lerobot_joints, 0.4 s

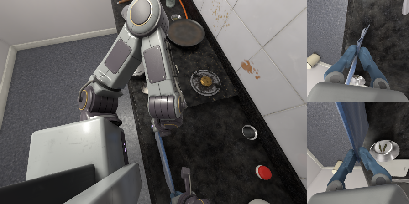R joints 142 22 54 140 42 -34 -68, 214 -120 225, -21 0 -98, 98 2 -21, 2. L joints 130 31 68 142 59 -32 112, 208 129 226, -21 0 -98, 98 1 -21, 2. Torso joints 572. Base. Camera 173 54 740, 8 35 -93, 97 -23 0
{"right_j1.pos": 142.1, "right_j2.pos": 22.3, "right_j3.pos": 54.0, "right_j4.pos": 139.5, "right_j5.pos": 42.1, "right_j6.pos": -33.9, "right_j7.pos": -68.3, "right_grip.pos": 3, "left_j1.pos": 130.2, "left_j2.pos": 31.0, "left_j3.pos": 68.4, "left_j4.pos": 141.7, "left_j5.pos": 58.7, "left_j6.pos": -32.5, "left_j7.pos": 112.0, "left_grip.pos": 3, "t1.pos": 572.4, "forward.pos": 0.0, "left.pos": 0.0, "turn_left.pos": 0.0}

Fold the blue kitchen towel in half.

{"right_j1.pos": 140.3, "right_j2.pos": 21.1, "right_j3.pos": 52.1, "right_j4.pos": 136.6, "right_j5.pos": 42.4, "right_j6.pos": -33.1, "right_j7.pos": -71.2, "right_grip.pos": 0, "left_j1.pos": 128.7, "left_j2.pos": 30.1, "left_j3.pos": 66.2, "left_j4.pos": 138.4, "left_j5.pos": 59.3, "left_j6.pos": -31.1, "left_j7.pos": 108.3, "left_grip.pos": 3, "t1.pos": 572.4, "forward.pos": 0.0, "left.pos": 0.1, "turn_left.pos": 0.0}
